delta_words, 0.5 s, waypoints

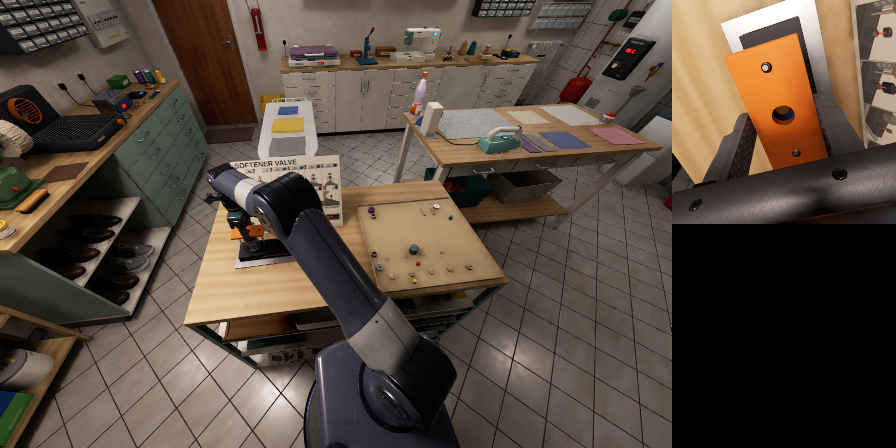R -309 608 503, 0 100 -1, -15 1 99, 52. Base. Head -8 49. Camera 754, 0 75 66, 100 0 0

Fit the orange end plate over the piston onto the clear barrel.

R left 1 down 12 close 9 E499500
